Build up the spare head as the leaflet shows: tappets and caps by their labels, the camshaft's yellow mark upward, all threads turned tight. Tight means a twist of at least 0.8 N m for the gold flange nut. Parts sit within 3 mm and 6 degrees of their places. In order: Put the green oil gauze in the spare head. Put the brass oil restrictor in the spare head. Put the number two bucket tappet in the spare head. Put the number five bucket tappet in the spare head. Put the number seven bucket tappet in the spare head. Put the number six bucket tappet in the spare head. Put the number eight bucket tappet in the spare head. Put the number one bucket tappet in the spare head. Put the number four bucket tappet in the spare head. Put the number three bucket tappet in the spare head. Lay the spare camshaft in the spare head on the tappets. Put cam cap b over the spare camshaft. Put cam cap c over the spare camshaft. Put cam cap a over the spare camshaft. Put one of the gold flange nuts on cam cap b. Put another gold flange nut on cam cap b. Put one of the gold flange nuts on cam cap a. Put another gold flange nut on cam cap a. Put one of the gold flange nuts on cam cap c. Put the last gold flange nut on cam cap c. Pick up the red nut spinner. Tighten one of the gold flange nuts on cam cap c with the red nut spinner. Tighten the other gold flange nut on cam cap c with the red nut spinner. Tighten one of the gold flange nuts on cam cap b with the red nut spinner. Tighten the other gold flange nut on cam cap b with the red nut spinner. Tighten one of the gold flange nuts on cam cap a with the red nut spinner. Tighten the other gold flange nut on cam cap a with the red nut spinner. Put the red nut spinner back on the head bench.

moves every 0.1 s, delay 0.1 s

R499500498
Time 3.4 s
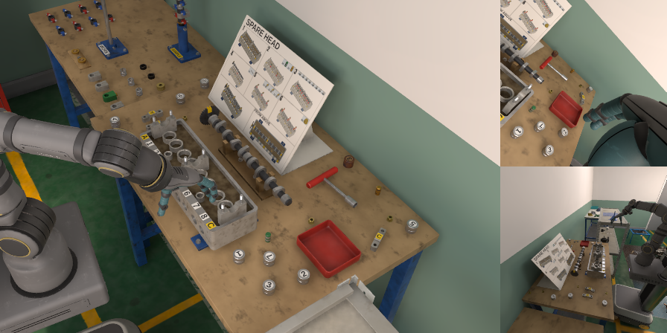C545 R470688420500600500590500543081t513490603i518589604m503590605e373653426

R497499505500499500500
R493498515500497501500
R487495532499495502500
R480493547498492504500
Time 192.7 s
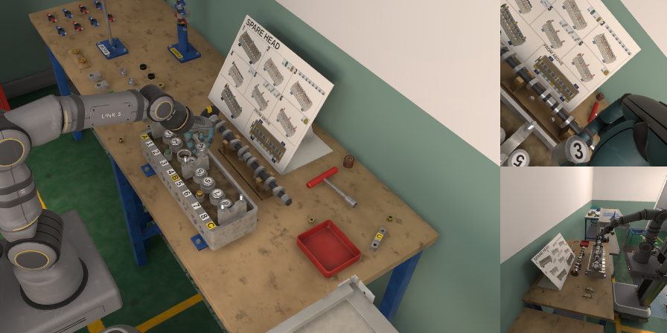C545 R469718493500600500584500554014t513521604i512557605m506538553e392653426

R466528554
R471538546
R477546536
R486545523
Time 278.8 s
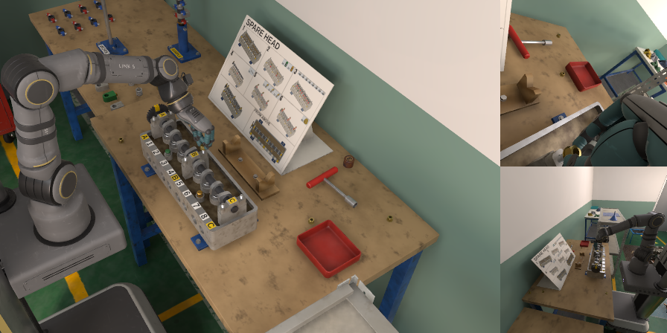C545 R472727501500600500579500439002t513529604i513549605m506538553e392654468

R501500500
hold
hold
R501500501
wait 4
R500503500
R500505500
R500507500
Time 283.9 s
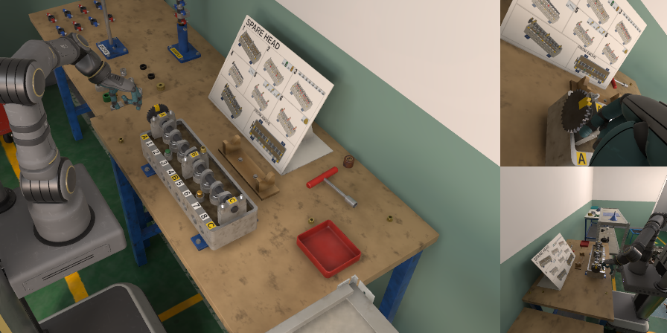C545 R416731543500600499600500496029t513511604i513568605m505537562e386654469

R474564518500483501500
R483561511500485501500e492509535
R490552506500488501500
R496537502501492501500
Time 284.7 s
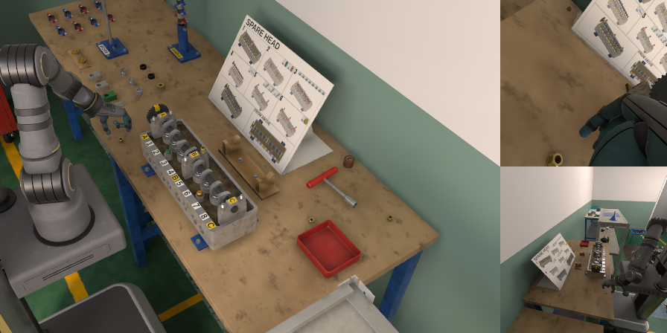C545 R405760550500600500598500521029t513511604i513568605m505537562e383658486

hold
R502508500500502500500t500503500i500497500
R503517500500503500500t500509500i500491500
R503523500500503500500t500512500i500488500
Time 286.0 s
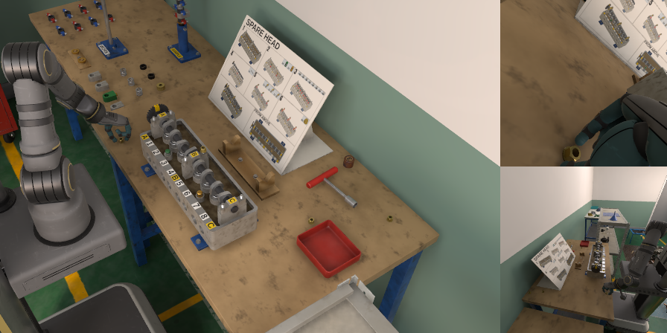C545 R405768550500600500598500518011t513523604i513555605m505537562e382661492

hold
Rt500504500i500495500
Rt500505500i500496500
Rt500505500i500496500
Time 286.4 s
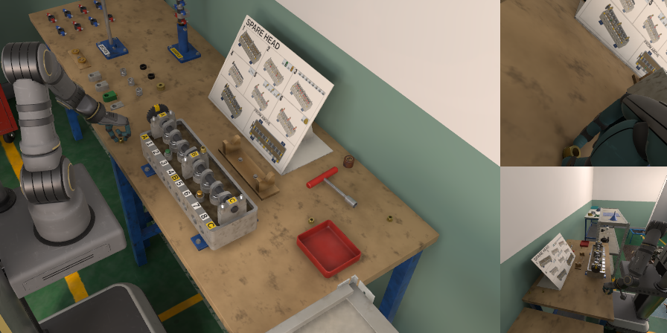C545 R405768550500600500598500517005t513526605i513551605m505537562e382661492

Rt500501500i500499500
Rt500504498i501495498m500500499
R501500500t500506497i501493497m500500497
Rt500508498i501492498
Rt501508498m500500497
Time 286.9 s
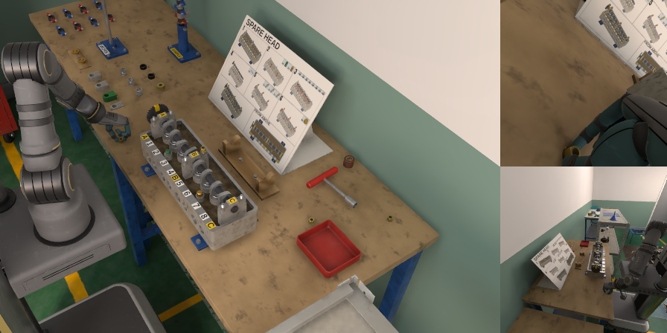C545 R405768550500600500598500517003t513528604i513549605m505537561e382661493

Rm500500497
hold
Rm500500497
hold
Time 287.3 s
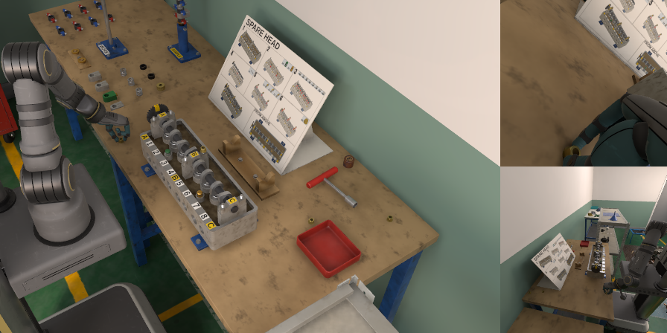C545 R405768550500600500598500517003t513528604i513549606m505537557e382661493

Rt501509498i501491497m500500498
Rt502511497i502489496m500500498
Rm500500498
R501499500m500500498
R501497500t501512496m500501498
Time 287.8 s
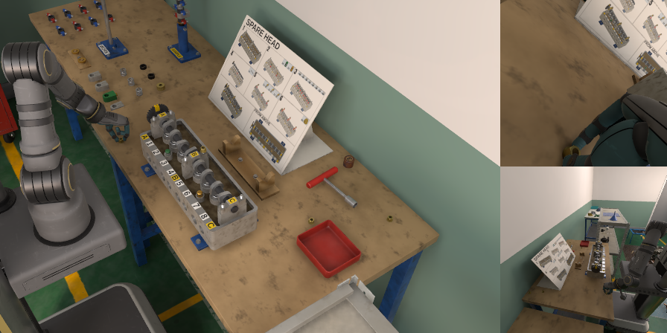C545 R405768550500600500598500518002t513528605i513549605m505537555e382661493

R501491500
R501482499500502500500
R503469497500507500500
R506458494500513500500
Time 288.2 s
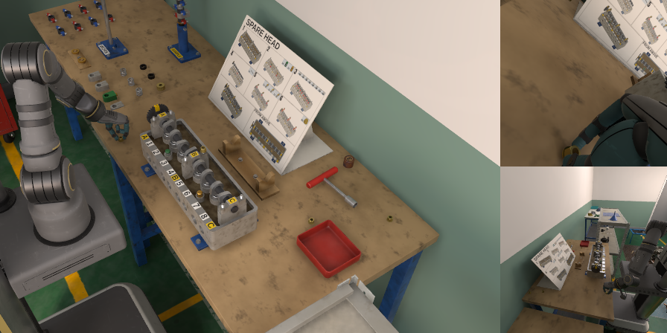C545 R405765551500600500599500517002t513529604i513549605m505538553e382660491

R512451488500519500500
R518448482500522500500
R525448477500524500500
R530451472499525500500
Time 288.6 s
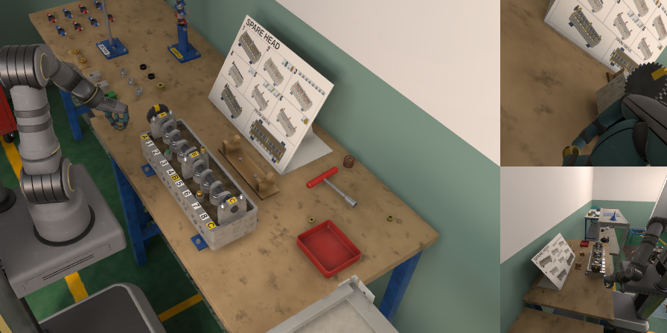C545 R408752548500600501600500500002t513529604i513549605m505538553e384656483

R534455468499525501500
R537459465499525501500
R539463462500525500500
R541466461500525500500
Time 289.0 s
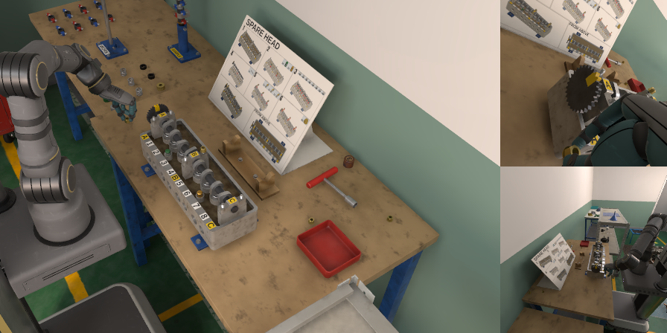C545 R419735537500600501596501471002t513529604i513549605m505538553e387654470

R542470460499525500500
R543473459499525500500
R544476458499525500500
R545479457499525499500
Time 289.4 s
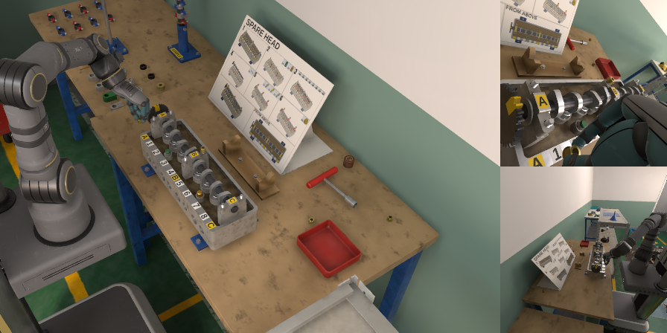C545 R430727526499600501586501449002t513529604i513549605m505538553e387653465

R545482457499525499500
R546485457500525499500
R546489456500525500500
R546495456500524500500
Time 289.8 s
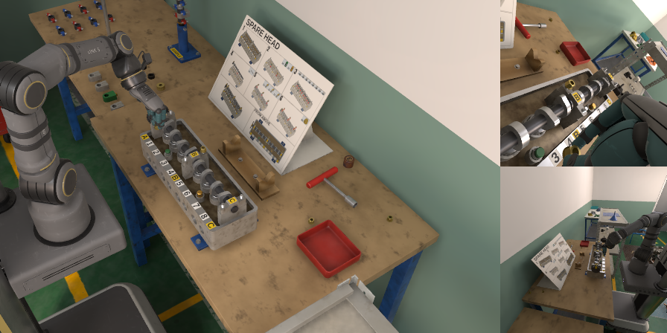C545 R445720510500600501567500425002t513529604i513549605m505538553e388653462

R544505457499524500500
R540515462499523500500
R529522473499518500500
R517525484500512499500
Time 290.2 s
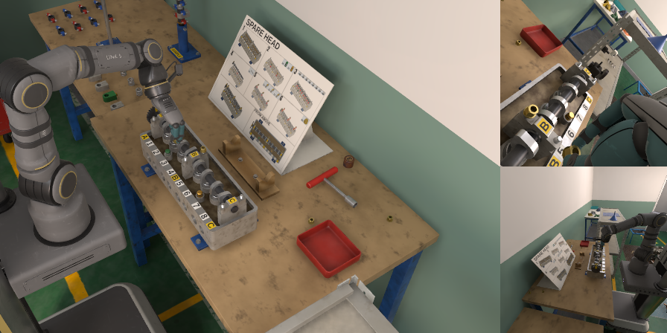C545 R458722497499600500545500411002t513529604i513549605m505538553e391654467

R507519493500506499500
hold
hold
hold
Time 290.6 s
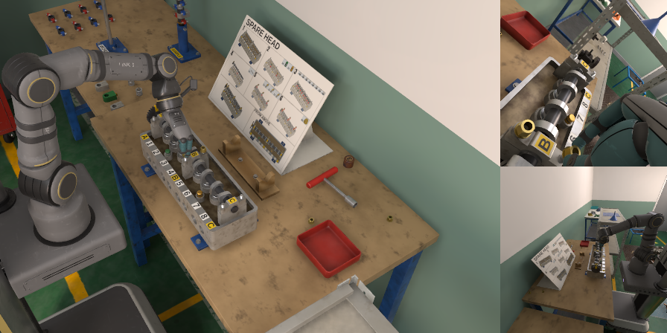C545 R461727495500600500538500408002t513529604i513549605m505538553e392654469

Rt502511497
hold
hold
R501502500
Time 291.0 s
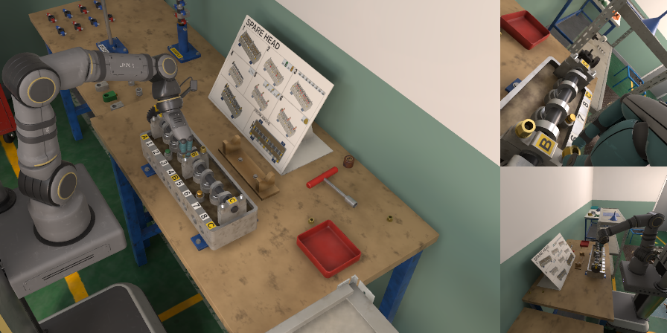C545 R461728495500600500538500408003t513528605i513549605m505538553e392654469

R500504500
R500506500
R500507500
hold
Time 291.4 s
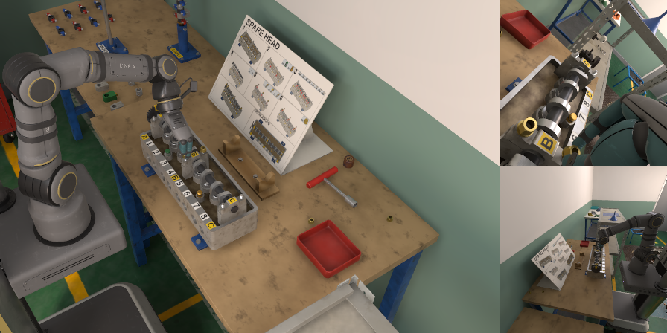C545 R461729495500600500538500408003t514528605i513549605m505538553e393654470

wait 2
Rt501508497i501492497
Rt500503499i500497499
Rt500499500i500501500
Rt500499500i500501500
Rt500498500i500502500
Rt500498500i500502500
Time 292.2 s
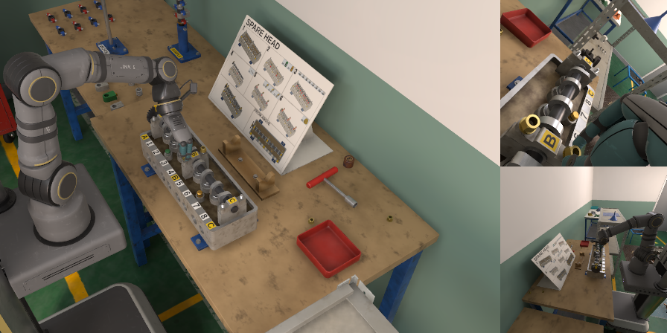C545 R461730495500600500538500408006t513526605i513551606m505538553e393654470

Rt500494500i500506500m500500501
Rt500490500i500511500m500501503
Rt500486500i500515500m500499504
Rt500488500m500498506
Rm500498506
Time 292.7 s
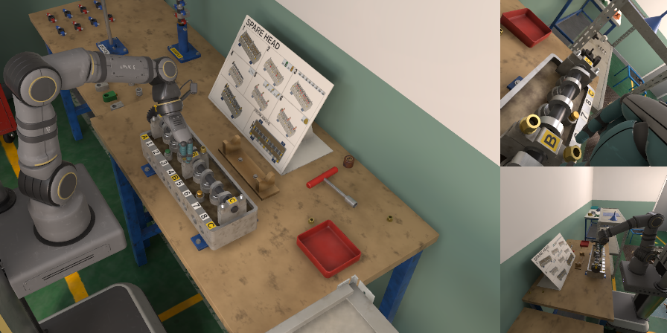C545 R461730495500600500538500408022t513516605i513563606m505538556e393654470

Rm500499505
Rm500500503
hold
hold
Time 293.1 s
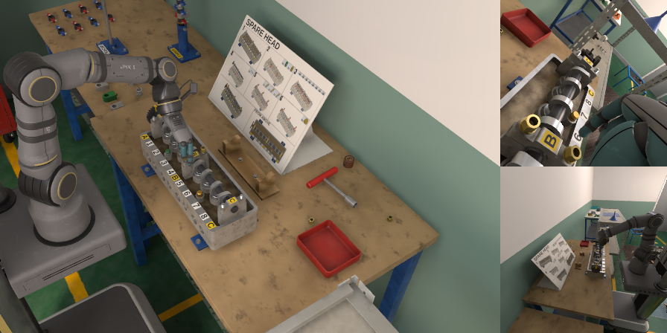C545 R461730495500600500538500408030t513510605i513568606m505536562e393654470

Rm500500501
R501498500
R501491500
R502483500500499500500
R509477500500493500500
R517475500500486500500
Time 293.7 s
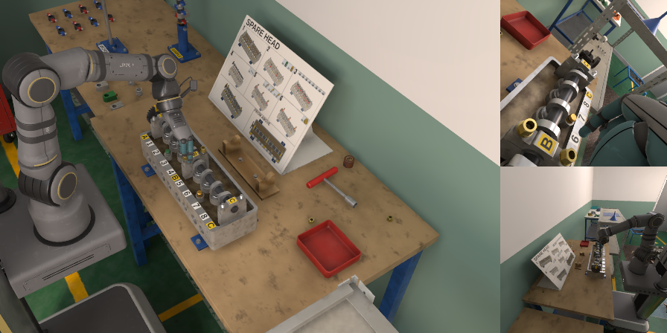C545 R461727495500600500539500408030t513510605i513568606m505536563e392654469

R529478501500480500500
R537483502500477500500
R543490503500475500500
R546496503500475500500
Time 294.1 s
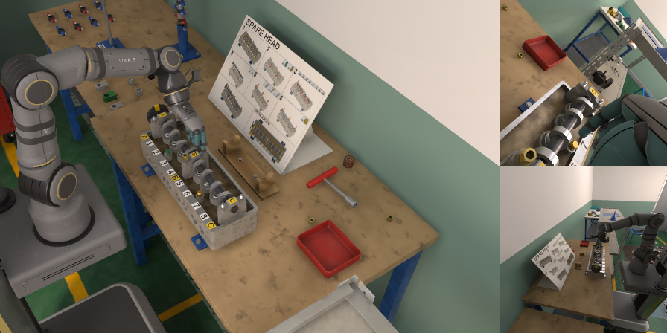C545 R471720495500600500560500420030t513510605i513568606m505536563e393654469

R547502503500474500500
R546507503500474499500
R545513502500474499500
R543518502500474499500e514506518
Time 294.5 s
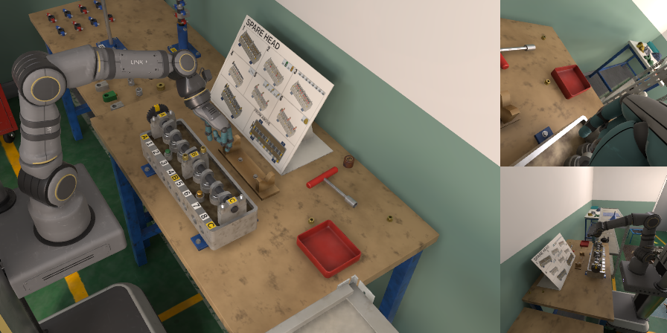C545 R484721496499600500577501436030t513510605i513568606m505536563e395655472

R540524502501474499500
R536529502501474499500
R529534501501475499500
R522537500500476499500
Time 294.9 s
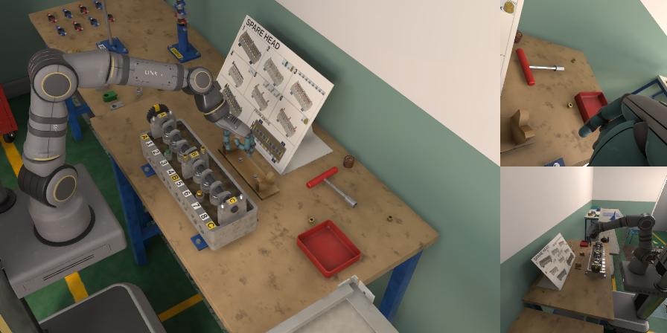C545 R496728496499600500592501460030t513510605i513568606m505536563e400657477

R514535500500479499500
R508529500500483499500
R504519500
R501510500501495500500
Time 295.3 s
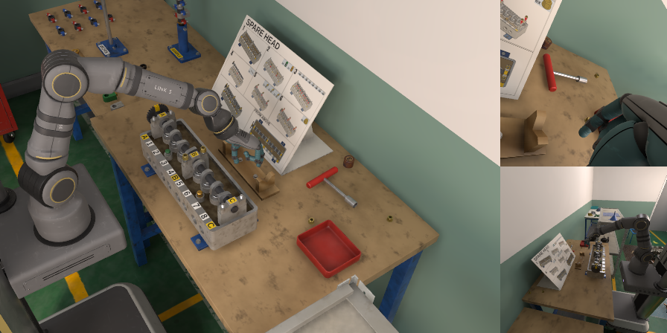C545 R500739496500600499599500483030t513510605i513568606m505536563e406659480

hold
hold
hold
hold
hold
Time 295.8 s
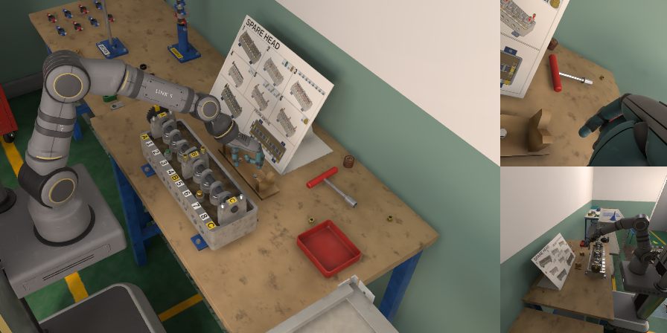C545 R500740496500600500599500484030t513510605i513568606m505536563e406659479

B500501500
B501505500
B502514500
B503525500
B503536500
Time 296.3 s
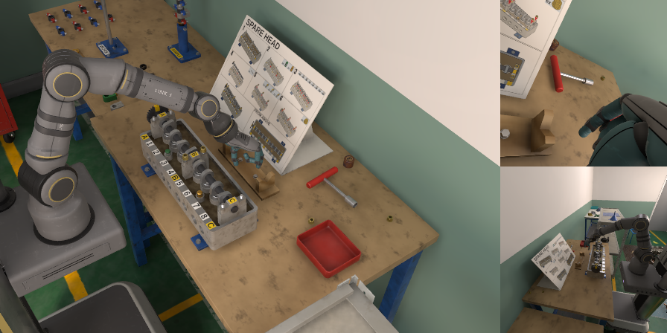C545 R499740499500600500599500484030t513510605i513568606m505536563e404659484

B504545500
R500499501 B506552500
B507559500
B507565500
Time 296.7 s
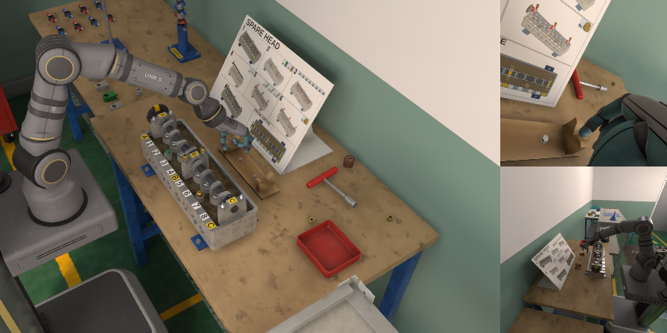C545 R491740514500600500599500484030t513510605i513568606m505536563e397659497

B508569500
B508570500
B508570499
B507569499
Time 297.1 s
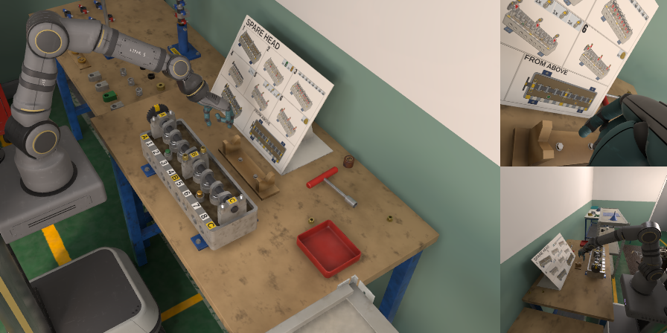C545 R478740543500600500599500484030t513510605i513568606m505536563e382659529

B507566500
B507561500
B506555500
B505548500
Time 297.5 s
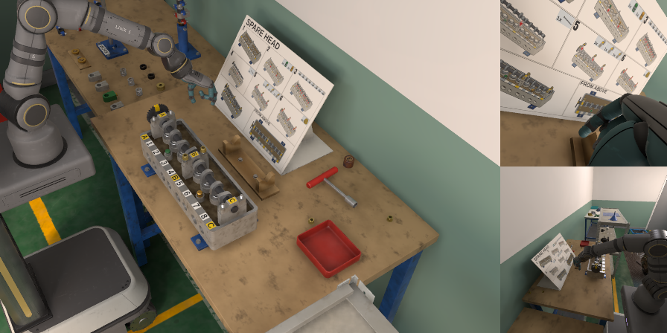C545 R467740564500600500599500484030t513510605i513568606m505536563e373659547

B504539500
B504529500
B502518500
hold
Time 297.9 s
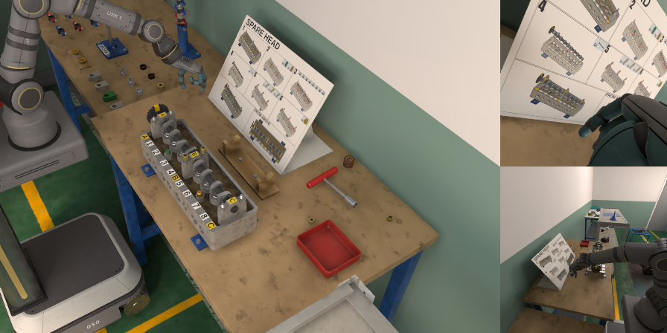C545 R459740581500600500599500484030t513510605i513568606m505536563e364659564

hold
hold
hold
hold
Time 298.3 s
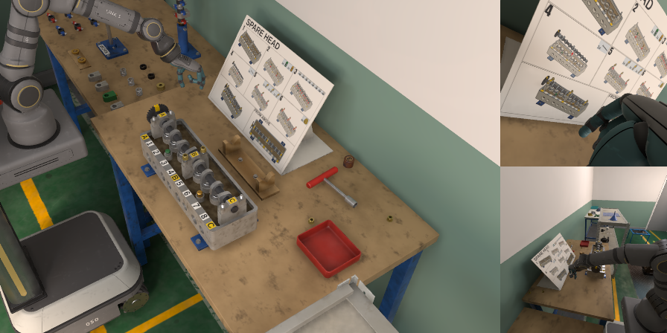C545 R459740581500600500599500484030t513510605i513568606m505536563e364659564

hold
hold
R499502509500499500500
R496505519500497500500
R493509534500494500500
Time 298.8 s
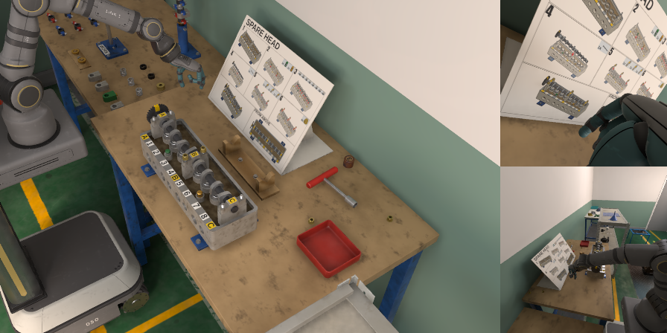C545 R458740581500600500599500484030t513510605i513568606m505536563e364659564

R491511545500492500500
R492513553500491500500
R494514556500491500500
R501516555500492500500
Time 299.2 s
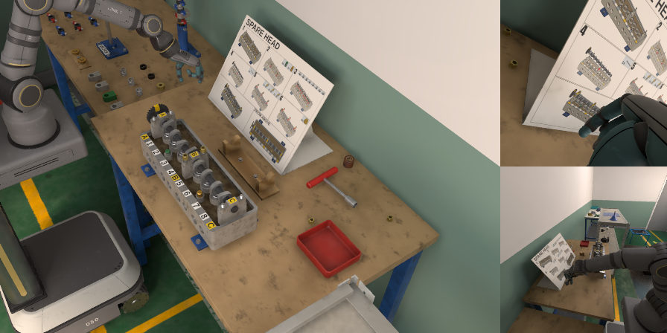C545 R456744596500600500600500493030t513510605i513568606m505536563e365662570

R509516553500494500500
R519516548501495500500
R527515542
R534514536
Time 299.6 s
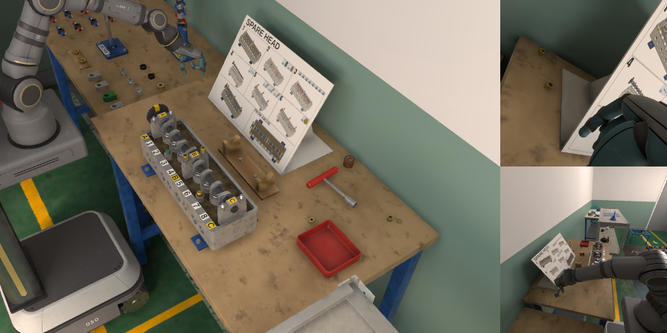C545 R458748610500600499600500499030t513510605i513568606m505536563e369666577

R538513531
R541513528
R543512525
R547513519
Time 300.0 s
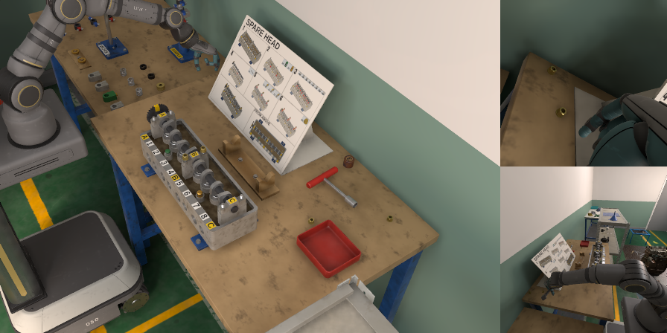C545 R471753622499600500600501500030t513510605i513568606m505536563e382681584

R549513513
R542514506
R533514502
R520510499
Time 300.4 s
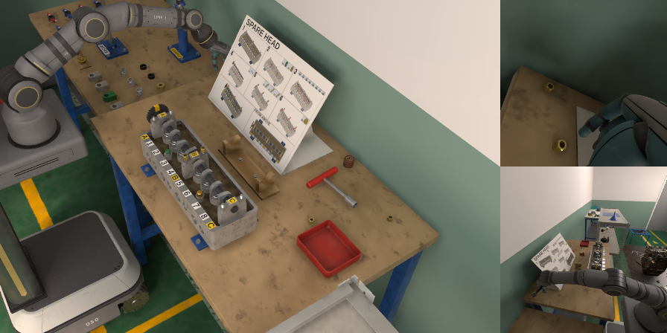C545 R485757626499600500600501500030t513510605i513568606m505536563e394698585

hold
hold
hold
hold
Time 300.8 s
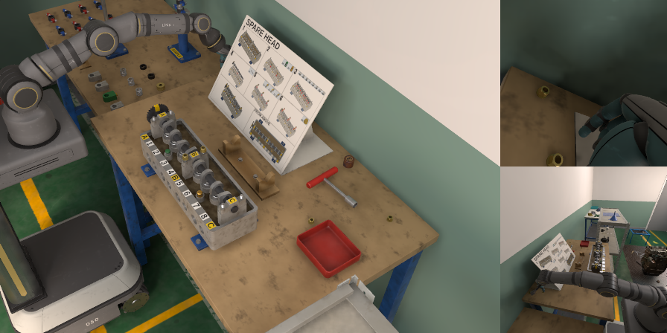C545 R489759626500600500600500500030t513510605i513568606m505536563e396702584

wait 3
R500499499
R499499499
hold
hold
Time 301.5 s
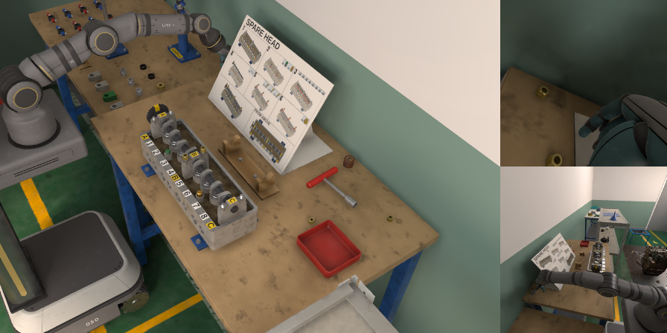C545 R489759626500600500600500500030t513510605i513568606m505536563e395702584

hold
hold
R501508499500499500500t500506500i500495500
R501517499499498500500t500511500i500489500
R501523499t500512500i500488500
